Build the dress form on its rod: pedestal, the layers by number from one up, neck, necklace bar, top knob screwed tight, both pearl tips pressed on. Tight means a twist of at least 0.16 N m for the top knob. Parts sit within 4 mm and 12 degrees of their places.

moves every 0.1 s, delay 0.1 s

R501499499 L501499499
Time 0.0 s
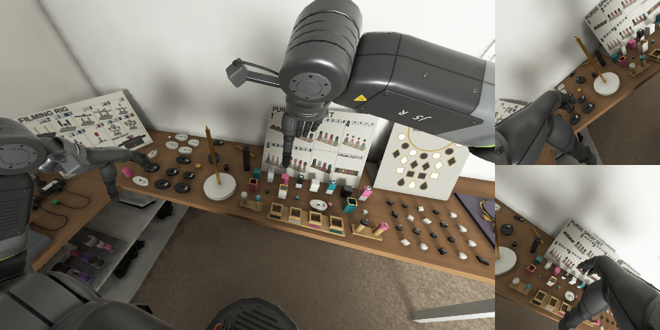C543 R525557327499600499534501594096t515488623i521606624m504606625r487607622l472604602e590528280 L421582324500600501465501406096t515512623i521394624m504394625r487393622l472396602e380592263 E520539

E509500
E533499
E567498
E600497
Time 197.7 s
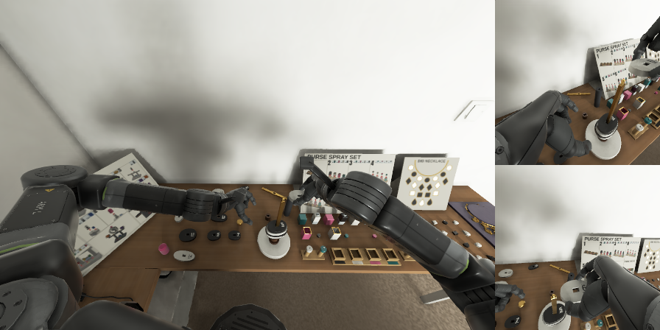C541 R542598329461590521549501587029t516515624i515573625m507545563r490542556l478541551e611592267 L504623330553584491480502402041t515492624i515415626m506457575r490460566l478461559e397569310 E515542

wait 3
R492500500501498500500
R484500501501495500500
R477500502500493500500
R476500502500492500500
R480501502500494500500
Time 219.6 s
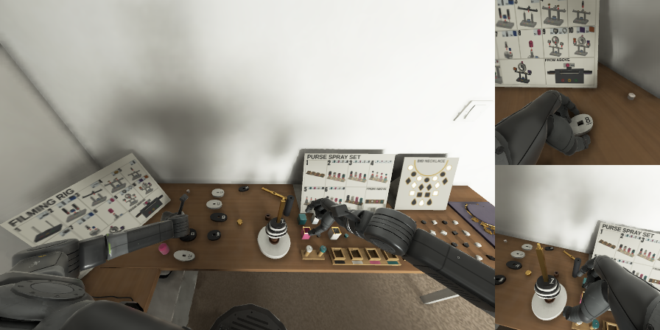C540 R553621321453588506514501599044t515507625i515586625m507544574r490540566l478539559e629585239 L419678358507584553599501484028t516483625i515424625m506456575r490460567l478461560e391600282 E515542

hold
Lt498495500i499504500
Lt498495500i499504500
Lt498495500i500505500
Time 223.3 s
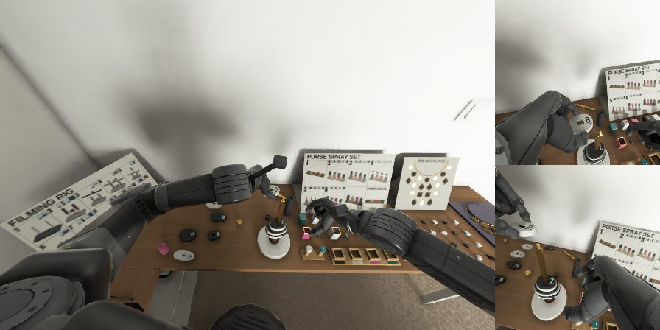C541 R553621321453588506514501599044t515507625i515586625m507544574r490540566l478539559e629585239 L518598334553585508512502401020t516477624i515428625m507455563r490457556l478458551e427593317 E515542

hold
hold
L498499499
L497499499
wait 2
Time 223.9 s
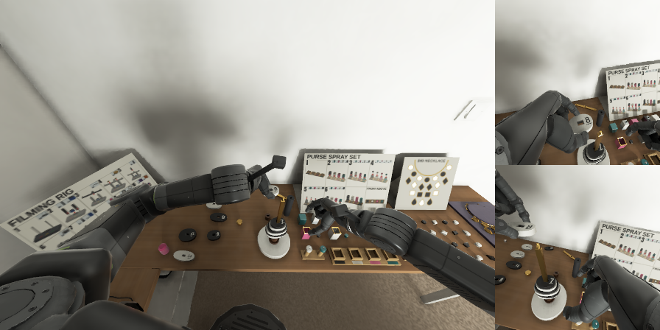C541 R553621321453588506514501599044t515507625i515586625m507544574r490540566l478539559e629585239 L518598334553585508512502401020t516477624i515428625m507455563r490457556l478458551e426593316 E515542

hold
L506499496
L513499493500501500500
L519499489
L520500489
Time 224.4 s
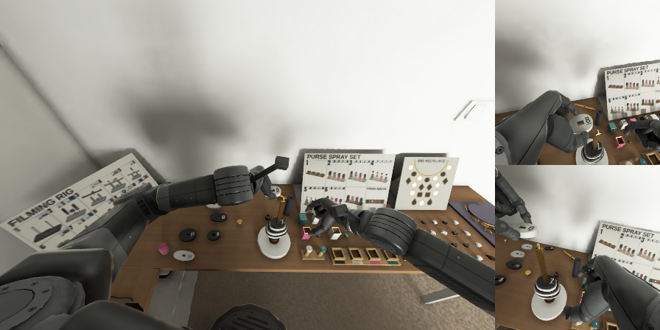C541 R553621321453588506514501599044t515507625i515586625m507544574r490540566l478539559e629585239 L521598332553585507511501401020t516477624i515428625m507455563r490457556l478458551e432594317 E515542

L517501490500501500500
L511502494
L505505497
L500508499
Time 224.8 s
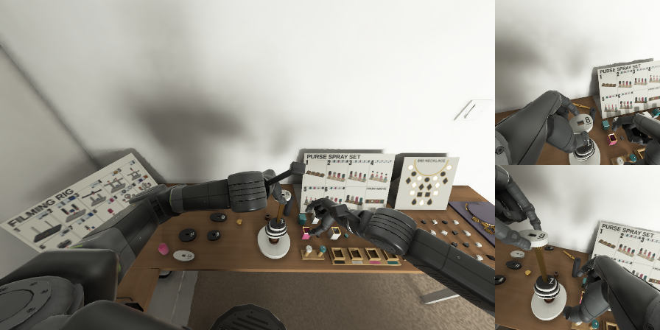C541 R552621321453588506514501599044t515507625i515586625m507544574r490540566l478539559e629585239 L527599329552585507510502401020t516477624i515428625m507455563r490457556l478458551e437595318 E515542

L498509499
L498506499
L499503499
L499501500
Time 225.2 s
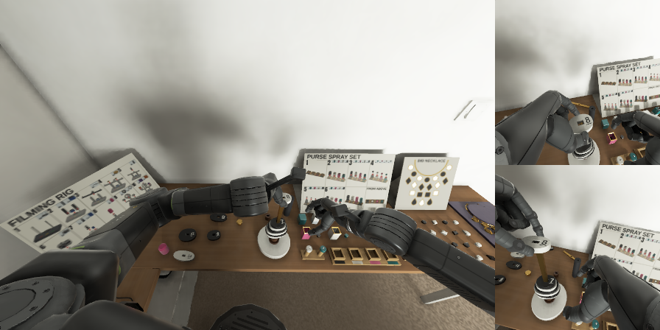C541 R553621321453588506514501599044t515507625i515586625m507544574r490540566l478539559e629585239 L528602329553585507510501401020t516477624i515428625m507455563r490457556l478458551e436597317 E515542

Lt502491499i500509499e498497501
hold
hold
hold
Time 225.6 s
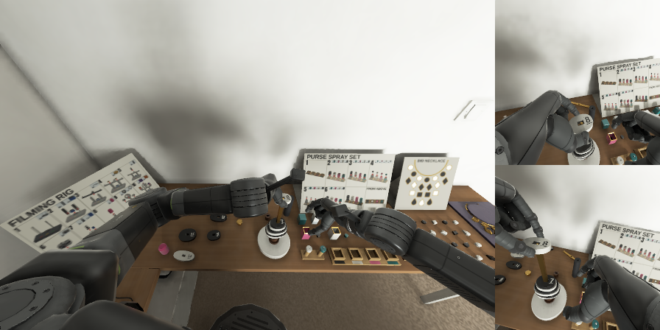C541 R553621321453588506514501599044t515507625i515586625m507544574r490540566l478539559e629585239 L528603329553585507511501401020t518477625i514428626m507455563r490457556l478458551e436596317 E515541

hold
L500499499
L501499499t499491498i502509498
L501500499
L500501499
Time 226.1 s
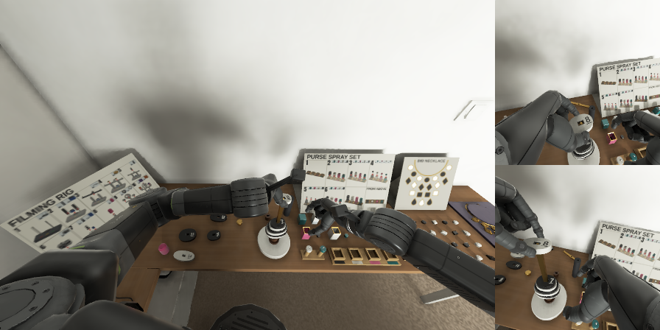C541 R553621321453588506514501599044t515507625i515586625m507544574r490540566l478539559e629585239 L528603329553585507510501401020t518477625i515428625m507455563r490457556l478458551e436597317 E515542

L499502499
L499503500
L499506500
L499511499
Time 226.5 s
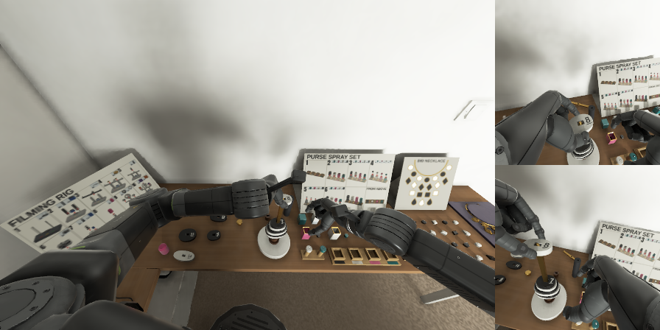C541 R553621321453588506514501599044t515507625i515586625m507544574r490540566l478539559e629585239 L528604329553585507510501401020t517477625i515428625m507455563r490457556l478458551e436597316 E515542

L498519498
L498529498
L498541499e486514486
L498548500e485515484
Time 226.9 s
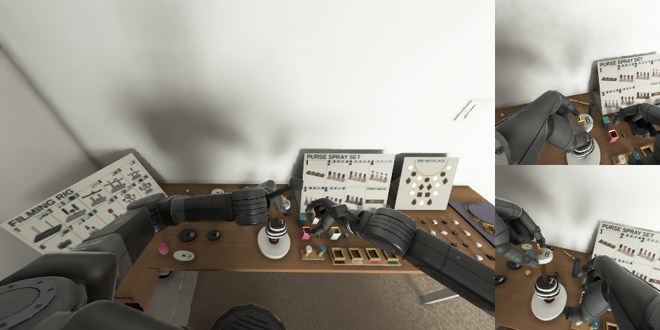C541 R553621321453588506514501599044t515507625i515586625m507544574r490540566l478539559e629585239 L528613329552585507510501401020t517476625i515428625m507455563r490457556l478458551e432602312 E515542

L498549501t500490498i501511498e486514484
L498544501t500487497i501513497
L499532500t501485496i502515496
L499521499t501483496i503517496
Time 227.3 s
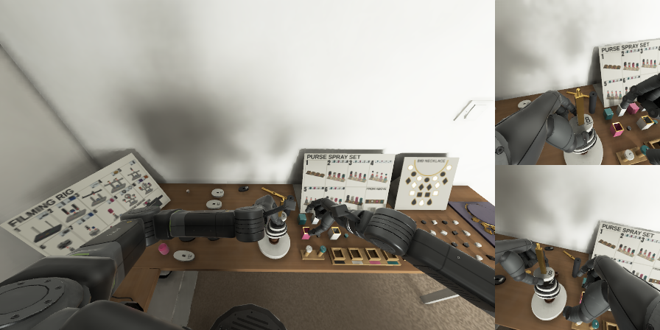C540 R553621321453588506514501599044t515507625i515586625m507544574r490540566l478539559e629585239 L528634329552585507510501401020t517477625i515429625m507455563r490457556l478458551e428607306 E515542

L499510499t501481495i503518495
Lt500487497i501512497
Lt500491498i501508498
hold
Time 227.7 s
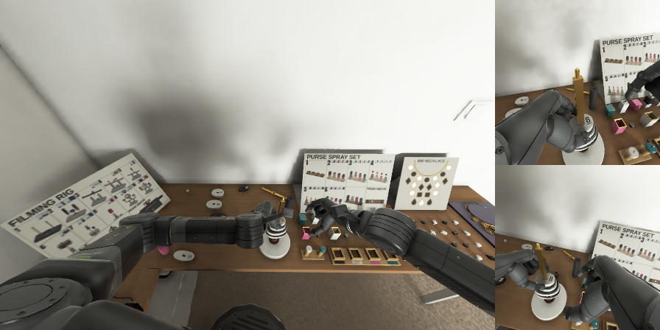C540 R553621321453588506514501599044t515507625i515586625m507544574r490540566l478539559e629585239 L528636329553585507510501401020t517477624i515429625m507455563r490457556l478458551e428608305 E515542

hold
Lt500496499i500505499
Lt500500501i499500500
L500499500t500501500i500499500
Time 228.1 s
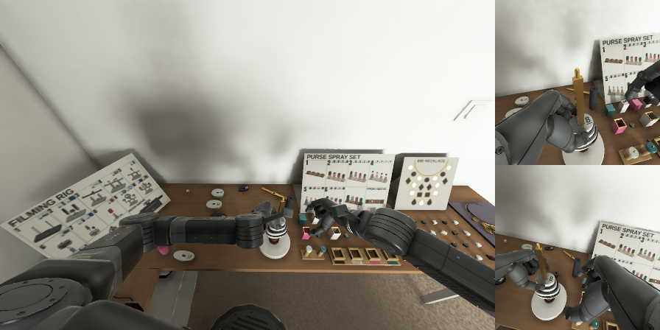C540 R553621321453588506514501599044t515507625i515586625m507544574r490540566l478539559e629585239 L528636329553585507510501401021t517477624i515428625m507455563r490457556l478458551e428608305 E515542

Lt500501500i500498500
Lt500502499i500498500
L499499499t500503500i500498500
Lt499508500i500494500m500501504r500502504l500501501
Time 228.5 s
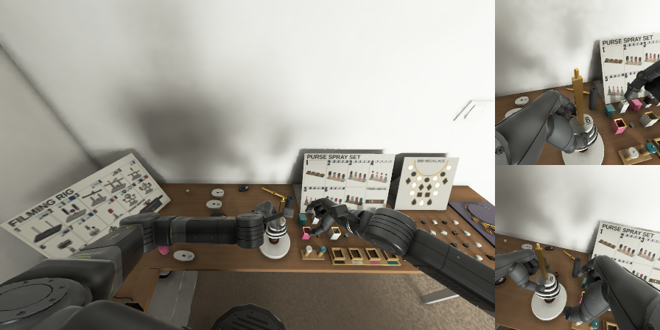C540 R553621321453588506514501599044t515507625i515586625m507544574r490540566l478539559e629585239 L528636329553585507510501401024t517479624i515426625m507455563r490457556l478458551e428608305 E515542

Lm500501506l501502505
Lm500500507r500502507l500501504
Lt499501500m500500506l500501503
Lm500500505r500500503l500500502
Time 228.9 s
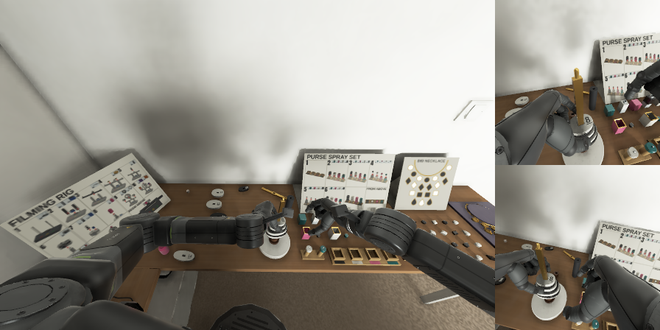C540 R553621321453588506514501599044t515507625i515586625m507544574r490540566l478539559e629585239 L528636329553585507510501401034t516487625i515420625m507456569r490459562l478460555e428608305 E515542

Lr500500502
L495495498m500500502r500500502l501500502
L487488497r500500502
L474483496l500500502e476489501
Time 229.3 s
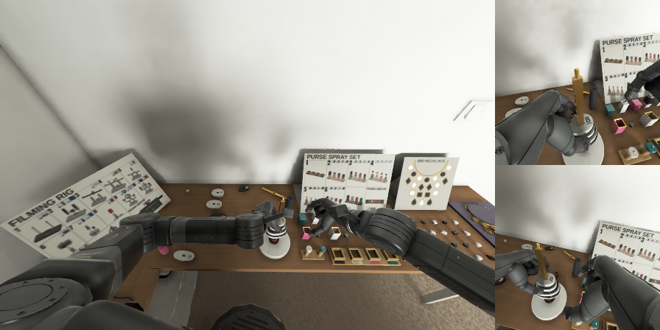C540 R553621321453588506514501599044t515507625i515586625m507544574r490540566l478539559e629585239 L527635329553585507510501401033t515486625i515420625m507456574r490459565l479460557e426608305 E515542

L460483496e462483497
L451489496l500500501e451481490
L447498497500499500500e446479482
L448509498e446478477
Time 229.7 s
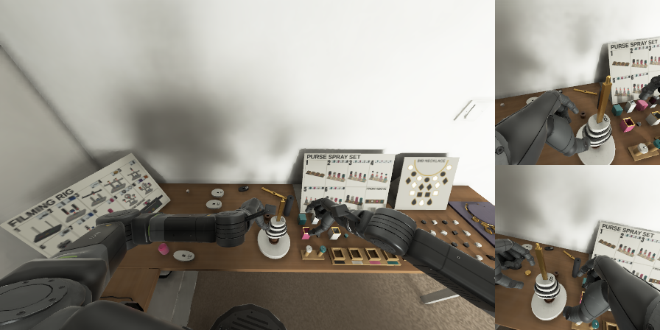C541 R553621321453588506514501599044t515507625i515586625m507544574r490540566l478539559e629585239 L509630327552585507511502401033t515486625i515420625m507456574r490459566l478461559e409601302 E515542

L449516500500499500500e448475473
L451524502e453474472
L452528505500499500500
L454533505
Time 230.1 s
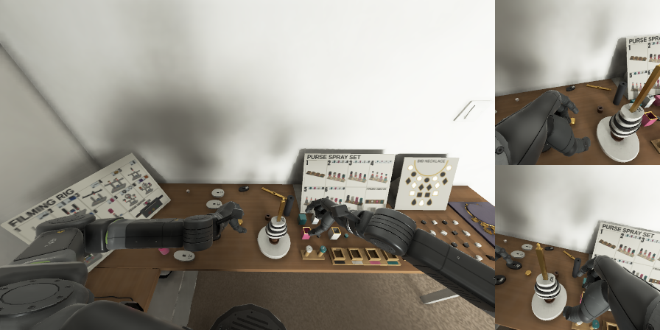C540 R553621321453588506514501599044t515507625i515586625m507544574r490540566l478539559e629585239 L489639329552585508512502401033t515486625i515420625m507456574r490459566l478461559e390591291 E515542

L457534504500499500500
L459536504500499500500
L459536504
L459535504500499500500
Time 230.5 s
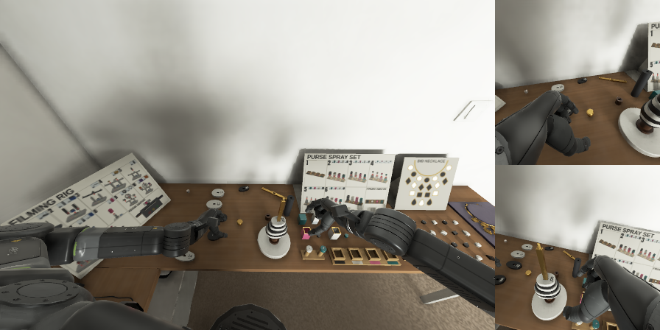C540 R553621321453588506514501599044t515507625i515586625m507544574r490540566l478539559e629585239 L475652330552585508513501401033t515486625i515420625m507456574r490459566l478461559e381584283 E515542

L459533503500498500500
L464528502
L473520501e495494494
L484511501e498495500
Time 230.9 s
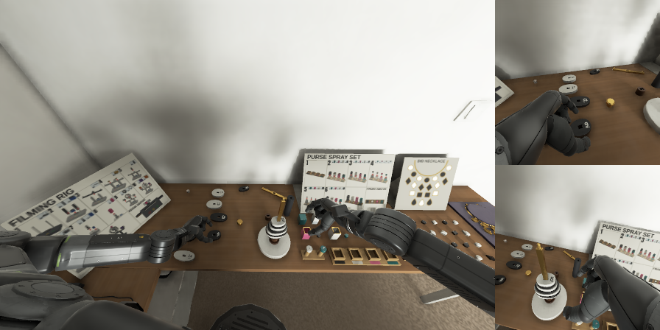C540 R553621321453588506514501599044t515507625i515586625m507544574r490540566l478539559e629585239 L459664331553585509515501401033t515486625i515420625m507456574r490459566l478461559e378581278 E515542

L494504501e499498500
hold
hold
hold
